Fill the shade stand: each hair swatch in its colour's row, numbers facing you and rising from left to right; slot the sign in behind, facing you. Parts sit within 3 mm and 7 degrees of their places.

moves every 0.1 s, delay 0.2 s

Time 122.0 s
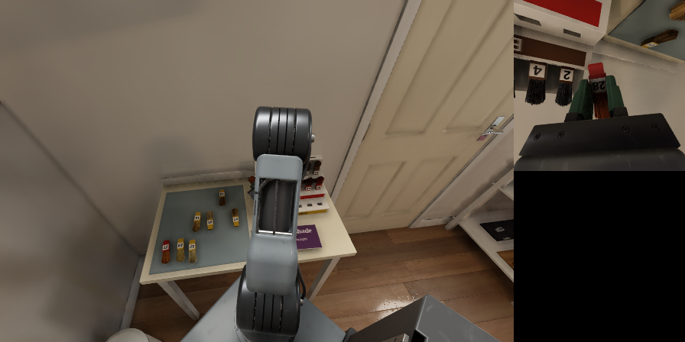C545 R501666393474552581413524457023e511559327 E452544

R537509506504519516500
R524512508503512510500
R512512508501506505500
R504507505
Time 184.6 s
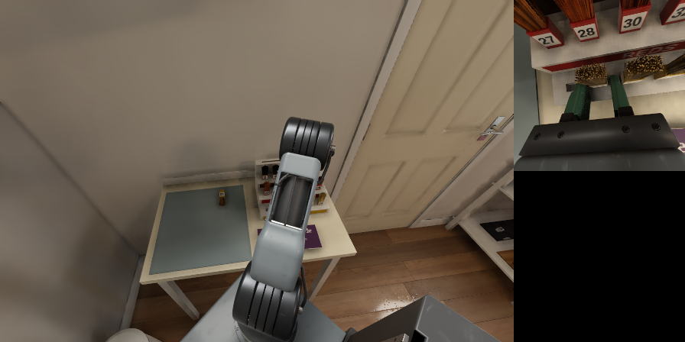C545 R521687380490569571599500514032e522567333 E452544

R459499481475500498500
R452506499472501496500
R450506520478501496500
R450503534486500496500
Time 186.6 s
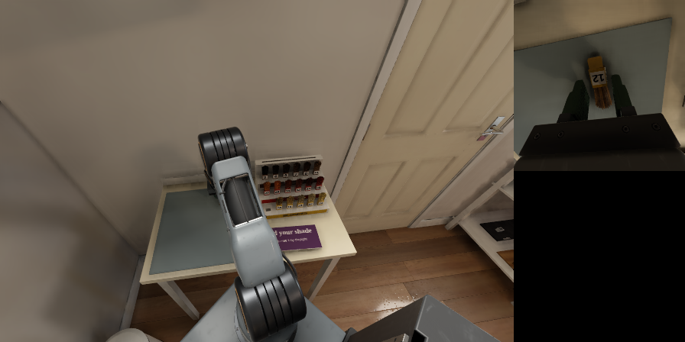C545 R456695405496596529599500515036e478581342 E452544

R500504500
hold
R500501500
hold
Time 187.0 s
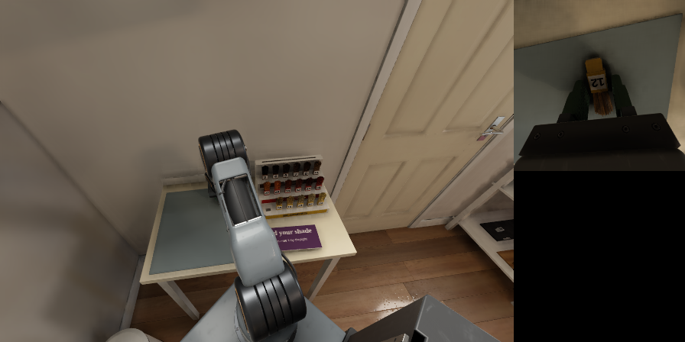C545 R456698405496596529599500515036e477583343 E452544

hold
hold
hold
hold
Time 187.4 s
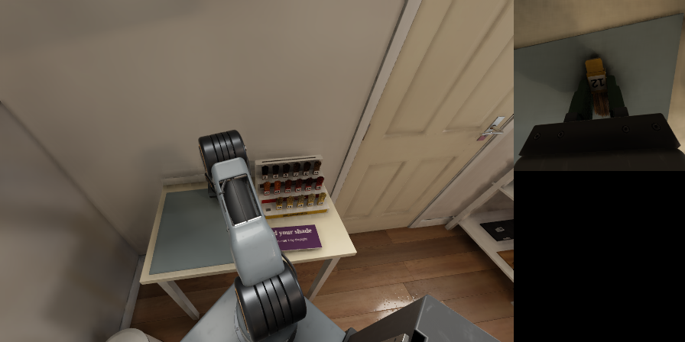C545 R456698405496596529599500515023e477583343 E452544

R500489500
R502478498498501501500
R511473488492509503500
R519473476485517506500
R520481462479523510500
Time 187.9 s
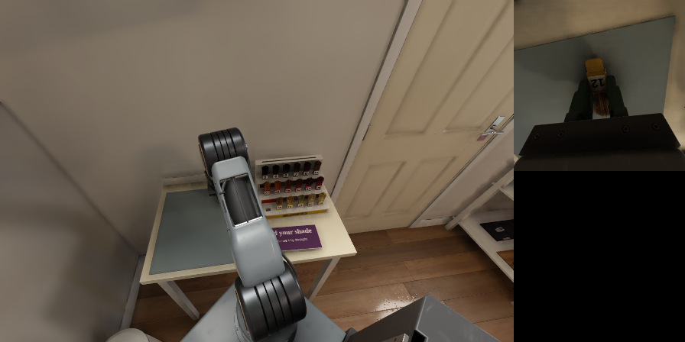C545 R457692404496596526599501512023e480577340 E452544

R517490453476526513500
R510494451475527515500
R503494452475527517500
R496492457476527519500
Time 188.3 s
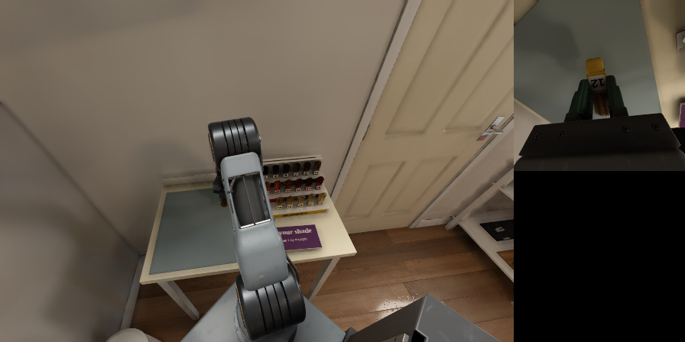C545 R465685386484599498595515474023e488569336 E452544

R492490464478528520500
R490487471480529521500
R489485479482529522500
R490483488484530522500
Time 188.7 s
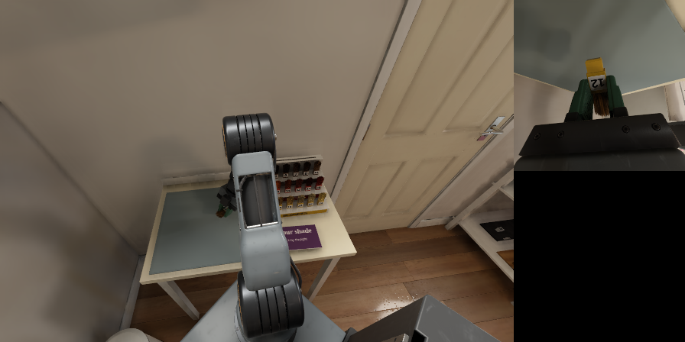C545 R463681369452585479569523431023e495566335 E452544

R492482496486531522500
R497483504489532522500
R502484510491532521500
R509486516493533519500
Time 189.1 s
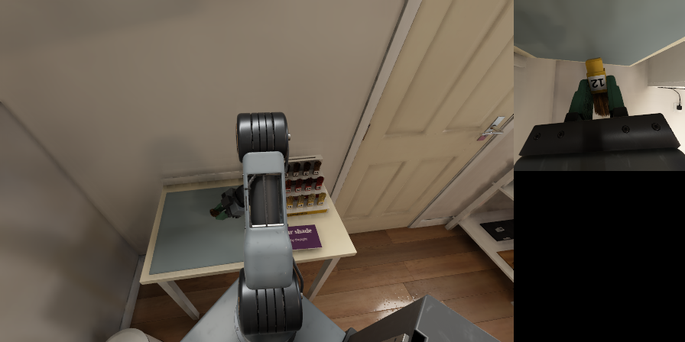C545 R459673364420559493522519404023e502566335 E452544

R516488521495535517500
R525492523497537516500
R534496523498538514500
R543501521499538511500
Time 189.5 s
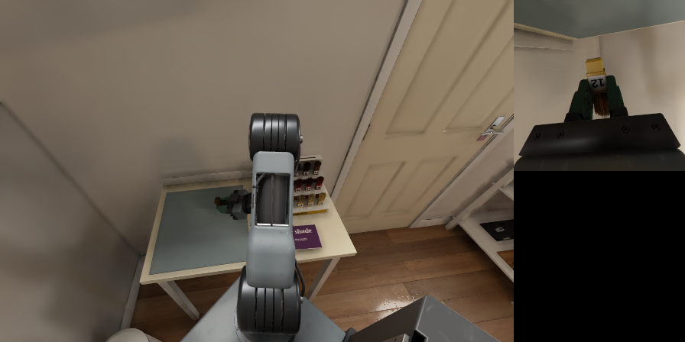C545 R464667372413535534467508406023e508568337 E452544

R550506518500538508500
R557511513500539504500
R560516507500539501500
R554520502500533499500
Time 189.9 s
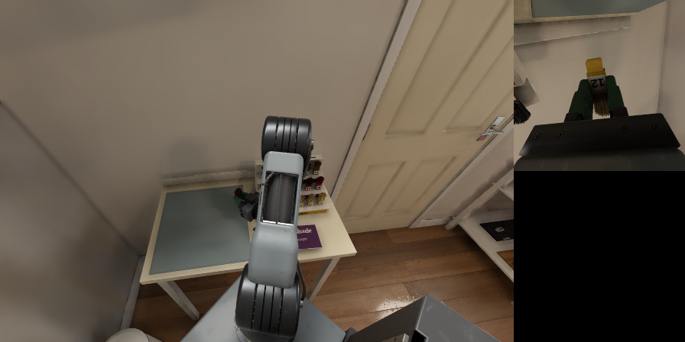C545 R485668381441524577420498440023e515573340 E452544

R544522500499526497500
R528520501499517498500
R513517502500508499500
R505511501500503499500
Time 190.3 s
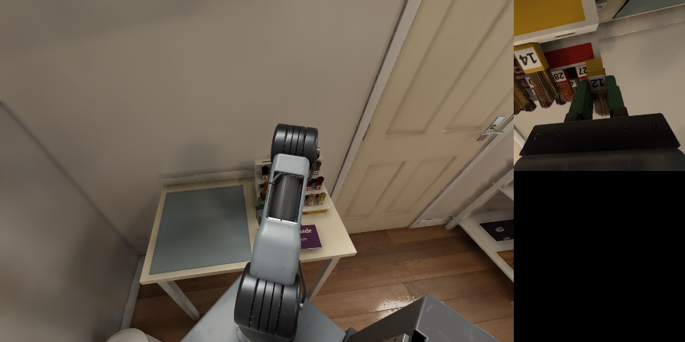C545 R507677382482525595402499481023e519581346 E452544

hold
R499500500
hold
hold
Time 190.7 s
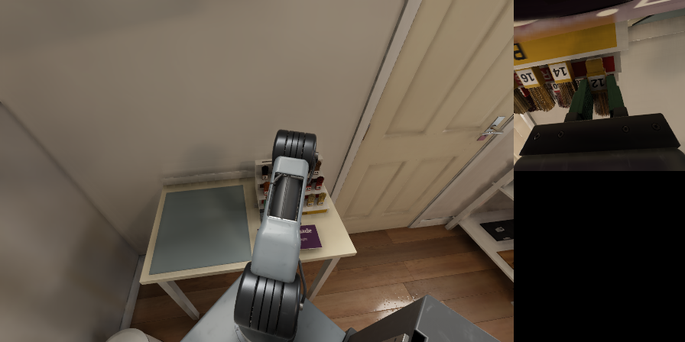C545 R509680382487525596401500486023e519584347 E452544

hold
R500501500
R500503500
R499503500
R499503500
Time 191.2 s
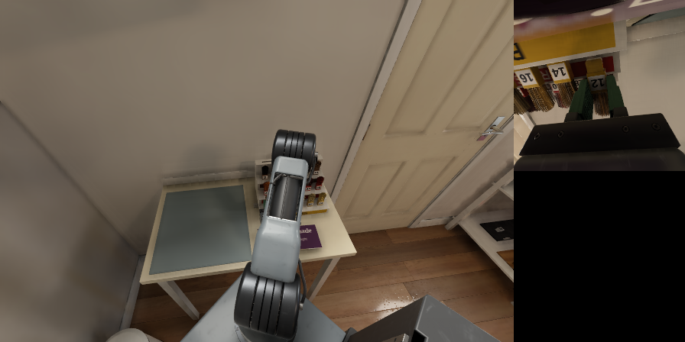C545 R509681383486525596401500486023e519585348 E452544

R500503501
R500504501
R500505500
R500506500
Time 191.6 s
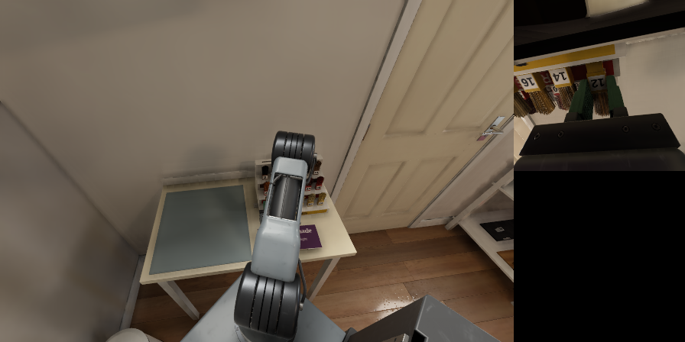C545 R509682383486525596401500486023e519587349 E452544

R500506500
R500505500
R500505500
R500505500
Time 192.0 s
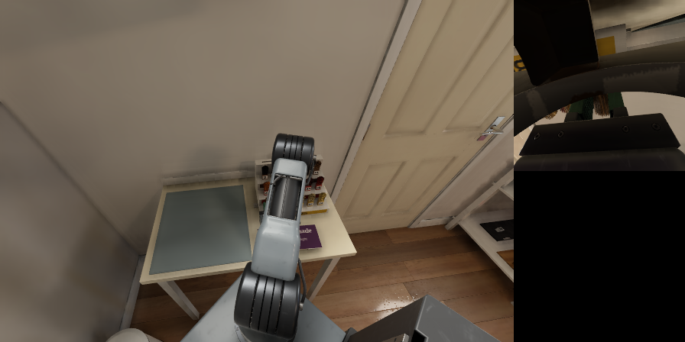C545 R509685383486525596401500486023e519589350 E452544

R500503500500500500515
R500502500499500500509
hold
R500500500500500500500
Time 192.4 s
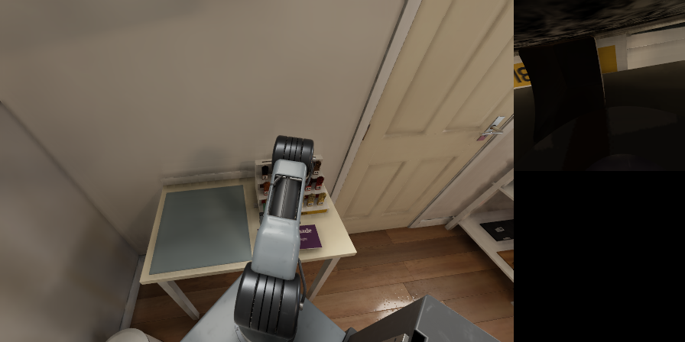C545 R509686383486524596401500486023e519591351 E452544

R500499500
hold
hold
hold
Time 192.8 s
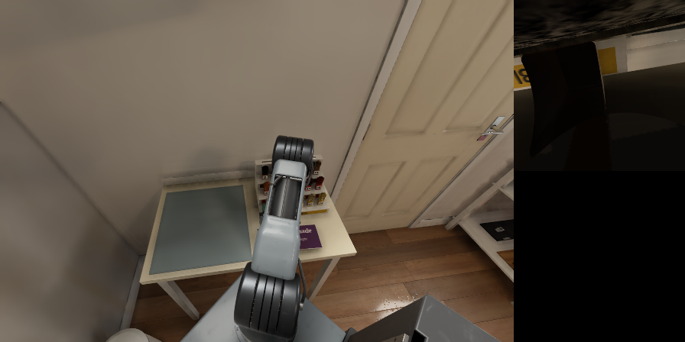C545 R509686383486525596401500486032e519591350 E452544

hold
R501497490
R500493480501498500500
R486484477504490499500
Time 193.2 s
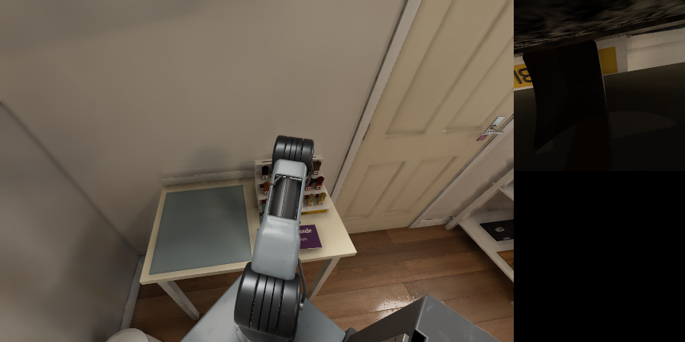C545 R509686381486525596401500486032e520591350 E452544

R468476480507480498500
R452474486511471496500
R444477489515465496500
R443480486517463497500
